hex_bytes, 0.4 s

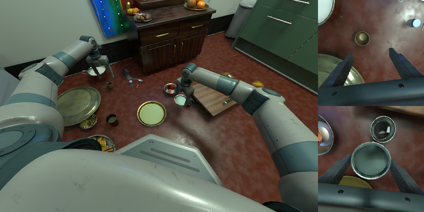R 166 636 482, 0 100 1, 52 0 -86, 98. L -426 581 675, 0 100 0, 100 0 5, 92. Camera 743, 0 83 56, 100 0 0

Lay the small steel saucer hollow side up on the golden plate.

57273C80E7FD80074E42F80080080080080080047C
